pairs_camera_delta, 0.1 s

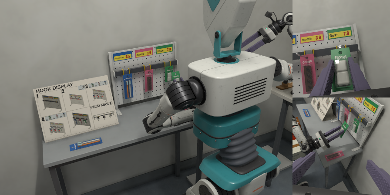R 523 -259 1358, -72 51 47, 22 -48 85, 128. L 194 -101 1516, -37 -70 61, 93 -22 31, 34. Base. Camera 804, -6 -89 -45

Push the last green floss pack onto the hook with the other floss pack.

R: position x=+0 y=+0 z=+0 | L: position x=-2 y=-7 z=+1 rotation rx=-0.1 ry=+0.0 rz=-0.1 grip=-6 | base forward=+0 left=+0 turn_left=+0.0
